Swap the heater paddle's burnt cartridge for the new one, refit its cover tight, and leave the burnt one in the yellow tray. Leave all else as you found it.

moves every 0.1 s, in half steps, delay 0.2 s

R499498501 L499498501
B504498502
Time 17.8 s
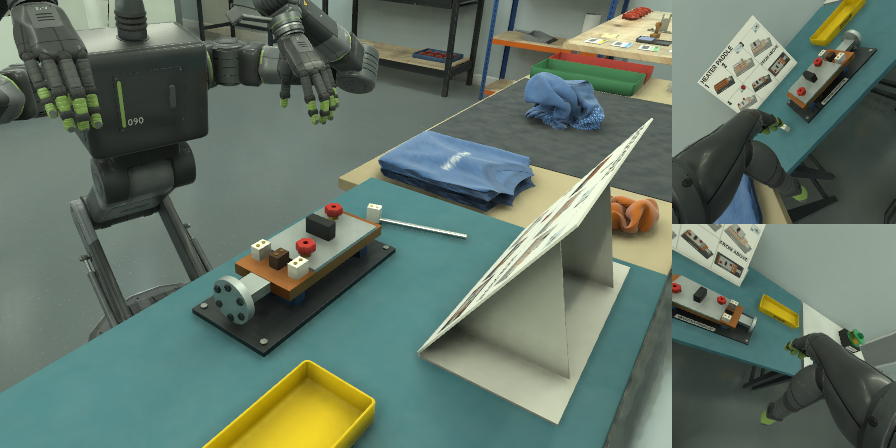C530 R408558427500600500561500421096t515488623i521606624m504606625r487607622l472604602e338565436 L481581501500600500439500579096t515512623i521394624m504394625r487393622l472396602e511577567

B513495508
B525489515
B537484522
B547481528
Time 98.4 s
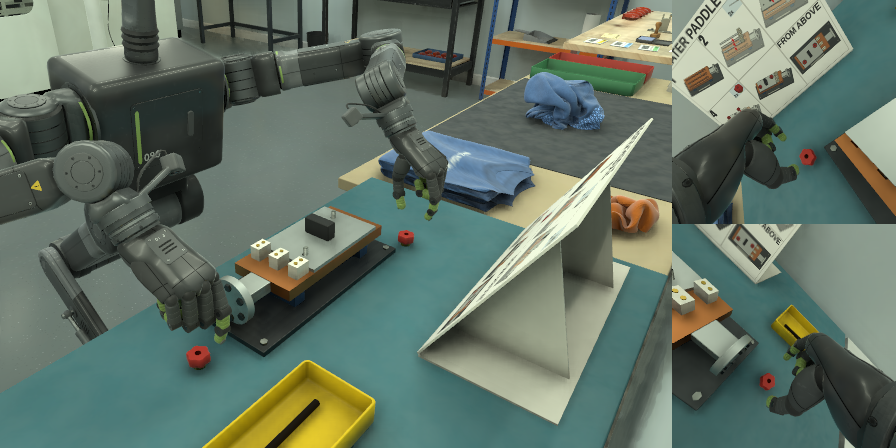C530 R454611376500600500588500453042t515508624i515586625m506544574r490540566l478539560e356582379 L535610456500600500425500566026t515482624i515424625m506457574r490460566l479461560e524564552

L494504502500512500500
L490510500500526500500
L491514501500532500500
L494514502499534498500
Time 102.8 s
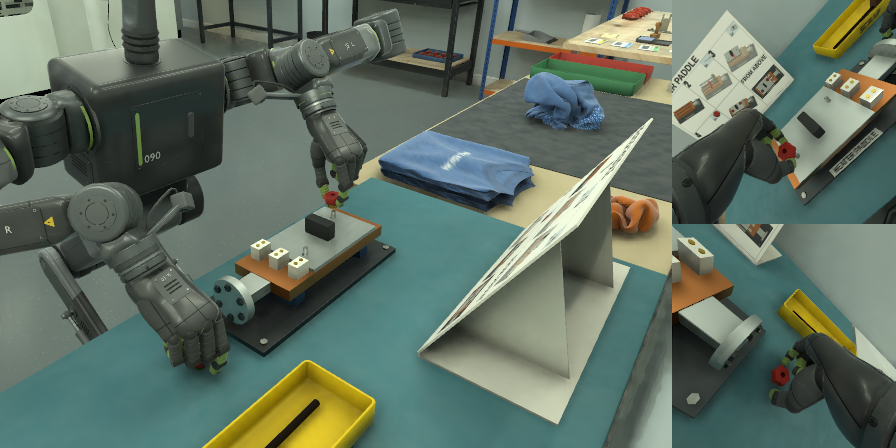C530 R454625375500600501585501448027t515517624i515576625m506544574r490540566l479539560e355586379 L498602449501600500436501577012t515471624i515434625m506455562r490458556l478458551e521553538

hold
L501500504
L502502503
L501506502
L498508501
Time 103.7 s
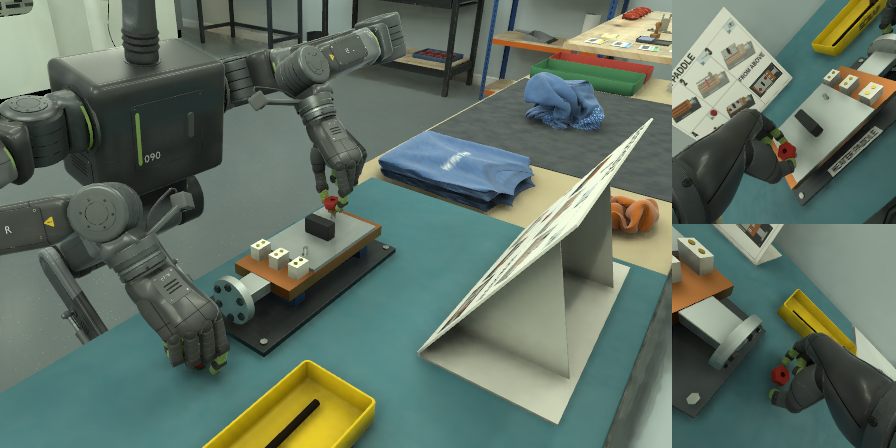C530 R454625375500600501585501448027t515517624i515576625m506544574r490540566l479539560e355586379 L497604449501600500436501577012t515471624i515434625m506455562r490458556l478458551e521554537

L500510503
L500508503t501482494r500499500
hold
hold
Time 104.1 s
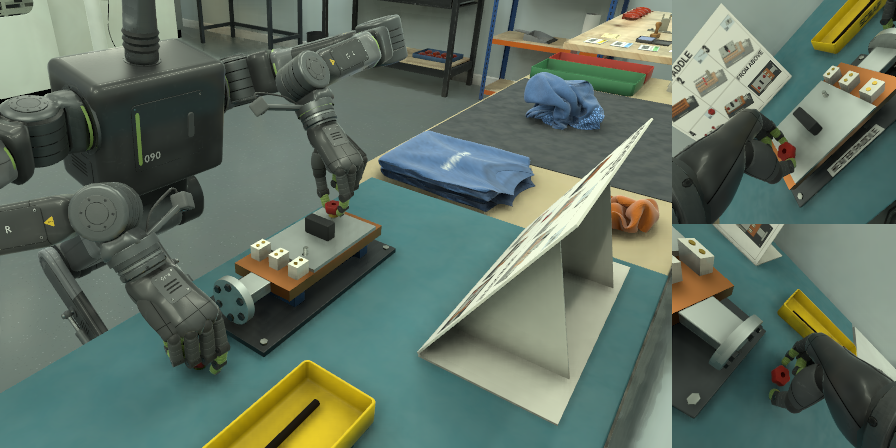C530 R454625376500600501585500448027t515517624i515576625m506544574r490540566l479539560e355586379 L498606449501600500436501577012t515471624i515434625m506455562r490457556l478458551e522555537

Rt500502500i500499500 L500502503t501485496i503516496
R500498503t500508500i500493500 L500500503t500494499i501507499
Rt500513500i500489500 Lt500501500i500499500
Ri500489500 L501500504t500501500
Rt500510500i500489500 L501502504t500501500i500498500
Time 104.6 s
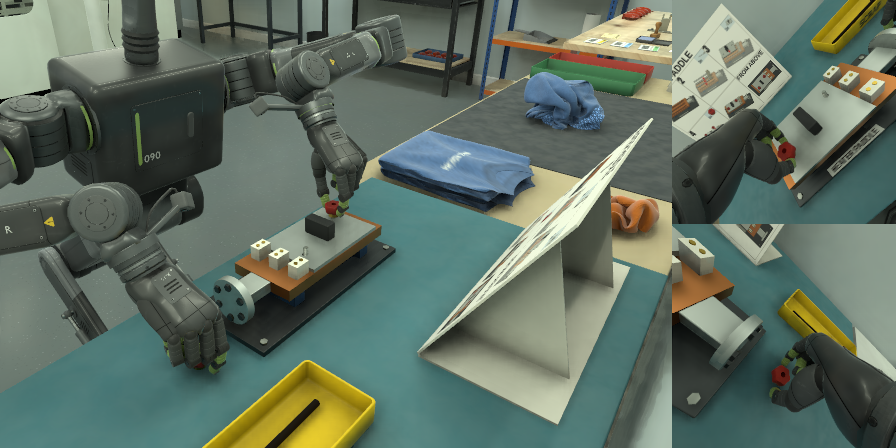C530 R454625376500600501585501448018t515524624i515570625m506544574r490540566l479539560e355586379 L498606449501600500436501577013t515472624i515433625m506455562r490457556l478458551e522555537

Rt500501499i500498499 L503502500t500502500i500498500
Rt501508497i502491497m500500498r500500497l500500498 L514502488t500505500i500496500m500500501r500501500
Rt502515494i503485494m500500497 L526500477t500512500i500490500m500501505r500500503l500501501e499502488
Rt501517495i502484495m500500497r500500497l501500497 L530500484t500513500i500490500m500501506r500502506l501502505e499502496
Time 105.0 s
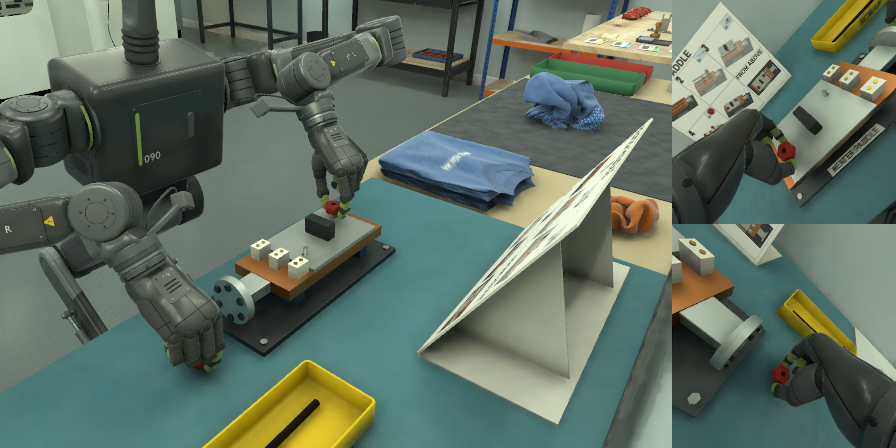C530 R454625376500600501585501448013t515527624i515566625m506544574r490540566l479539559e355586379 L499607448501600500437500577020t515477624i515430625m506455562r490457556l478458551e522556537

R501496502t502518495i502484495m500500497r500500497l501500497 L531500493t500507499m500500506r500501504l500502504e502504506
R502484503m500500497r500500497 L529500497m500500506r500503504l501502504e502504506
R501466504m500500497r500500497l500500498 L524500496t498495500m500500505r500502504l500501505
R501444504m500500497r500500497l500500498 L518498487t498491500m500501504
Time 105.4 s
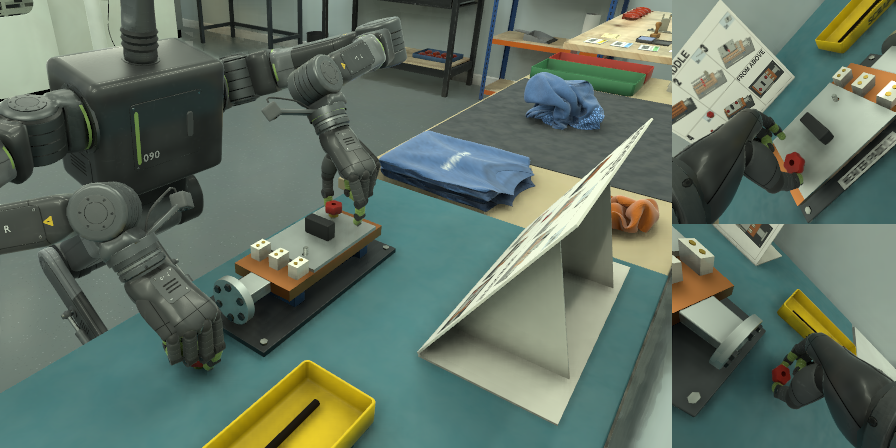C530 R454623376500600501585501448011t515528624i516565625m506544569r490540561l479540555e355586379 L505607445500600500437500577043t516497624i515421625m506456571r490460562l478461556e522556537

R501426502 L511496480t499489500l500499503
R501412502m500500497r500501497l500501498 L504496478t502487500m500500502r500499501
R503408508e524466496 L495496479t506486500r500499501
R514420524500494500500m500500497l500501498e534466496 L488496479t509487500r500499501l501500500
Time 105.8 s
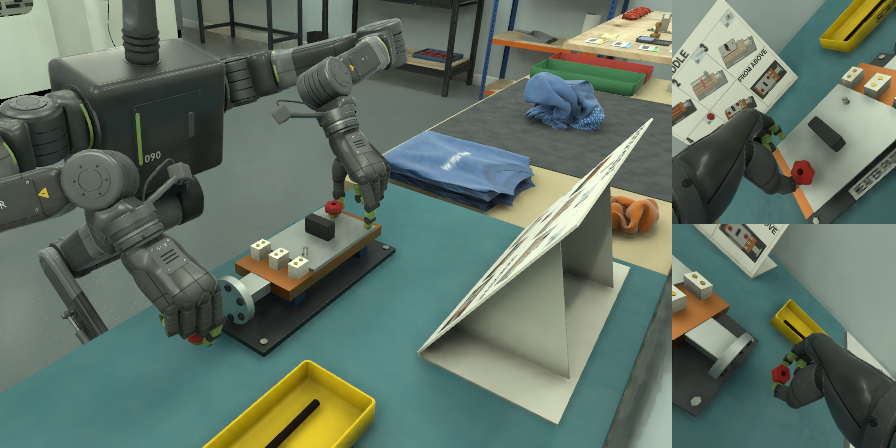C530 R454607376500600500585500448011t515528624i516565625m506544566r490540558l479540553e357582378 L507607442501600500437500577038t507491623i515420625m506456574r490460565l478461559e522557535

R527440539500488500500 L479498483t512489501
R543466558500482500500m500501498r500501499 L472500488t513495501
R553484573500478500500 L471502496t512502502
R557492578500478500500l500501499 L474500508t509508502
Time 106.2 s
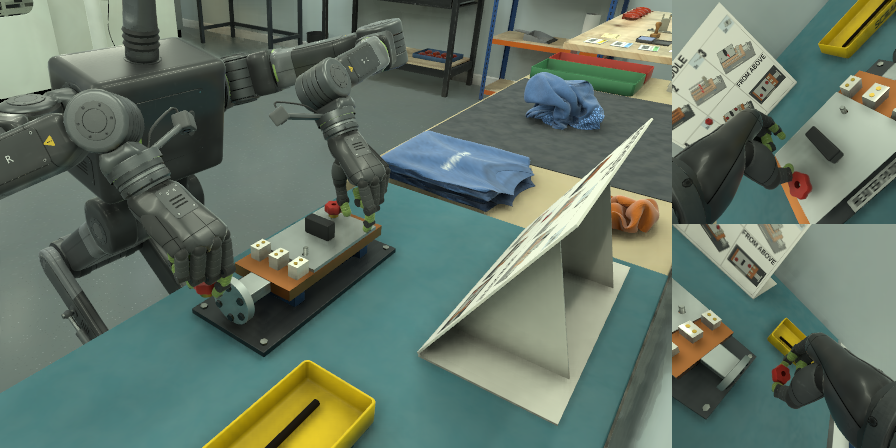C530 R460597383500600501589501454011t515528624i516565625m506544564r490541557l478541552e366577377 L505607439501600500437501578021t513474623i515420625m506456575r490460566l479461559e521556531

R554492574500480500500r499501499 L480500517t505510501
R542494561499484498500e551492503 L486500522t501512501
R531496544499488498500 L493500525t497512501
R514498524 L501500526t494512500
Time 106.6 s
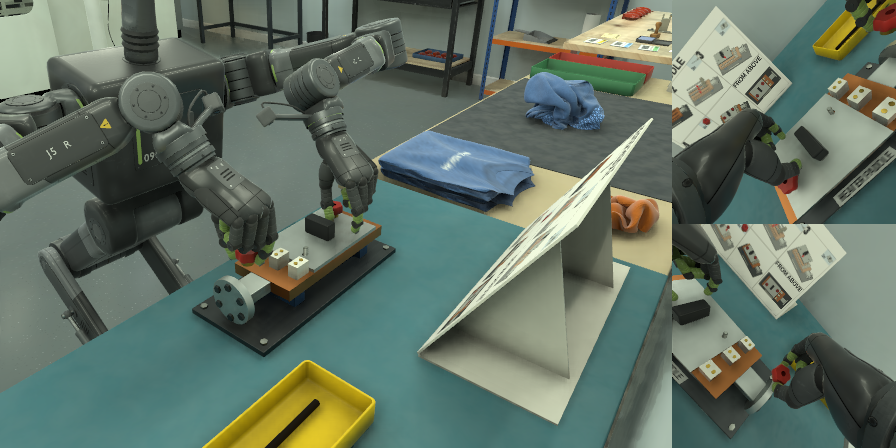C530 R471596398500600500595500468012t515528624i516565625m506545563r490542556l478542551e379576378 L501607440501600500437501577026t525479624i515420625m506456575r490460566l479461559e521555531

L509500523t493510500
L517500520t491508500
L522498514t490504500
L526498506t489498500
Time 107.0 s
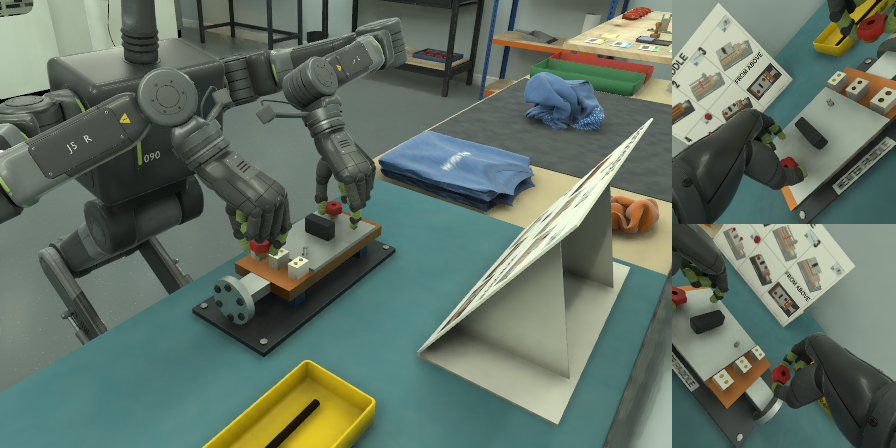C530 R473596400500600500595500470012t515528624i516565625m506545563r490542556l478542551e382575378 L502607444501600500436501577040t525493624i515420625m506456575r490460566l479461559e522556535

L526500499t487493500
L522498490t488488500
L515498482t492484499
L505494479t498485499
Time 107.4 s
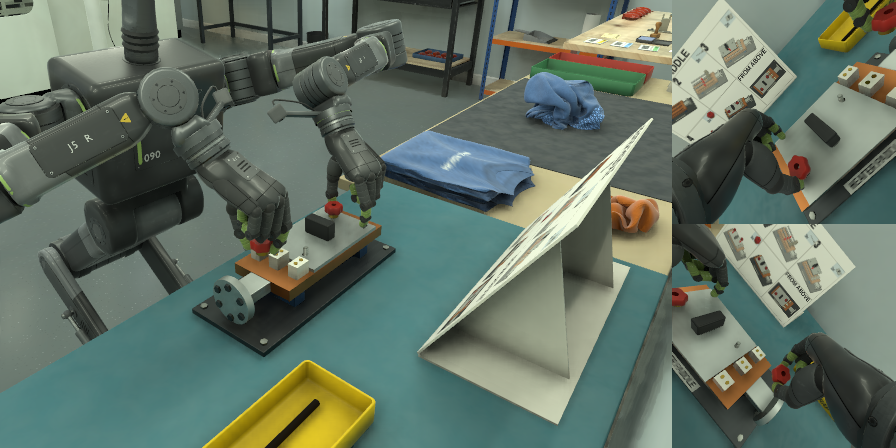C530 R473596401500600500595500470012t515528624i516565625m506545563r490542556l478542551e382575378 L506608444501600500436500577044t511497624i515420625m506456575r490460566l479461559e522557536

L495494479t503487500
L487494482t505491500e495492479
L481496487t507494501e493488480
L478496493t509498501e495494482
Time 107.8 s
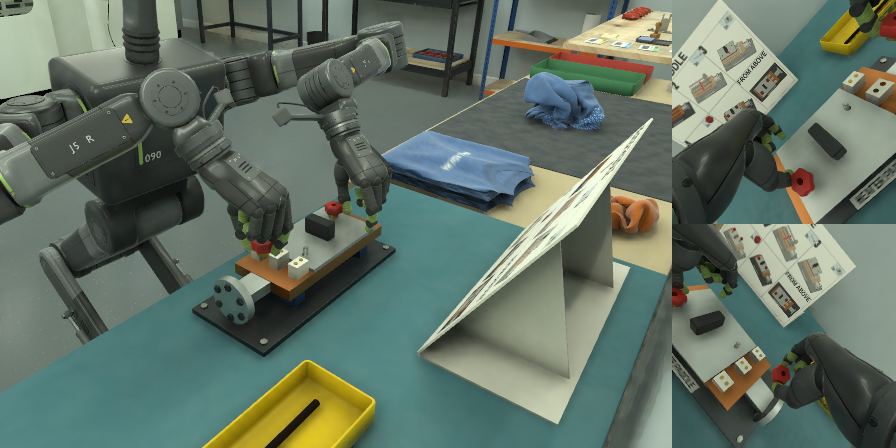C530 R473596401500600500595500470012t515528624i516565625m506545563r490542556l478542551e382576378 L507607440501600500437501577027t506480623i515420625m506456575r490460566l479461559e522557533

L476498500t510502501e496496488
Rt503517495r500501500 L474500508t509507501
L477502516t508511502
L482504523t505514502
